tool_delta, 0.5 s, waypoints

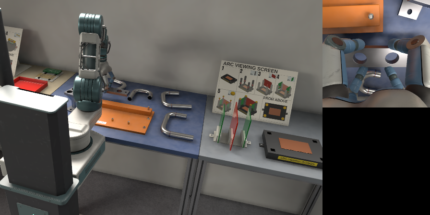R -266 753 1472, 0 100 0, -52 0 85, 69, tips 0 -45 157, 46 0 157, 0 42 157, -42 0 157. Base. Camera 1695, 5 50 86, 100 -9 0

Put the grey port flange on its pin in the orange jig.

R446361478499500497485t500527491i460500483m500461483r540500482 B500500500
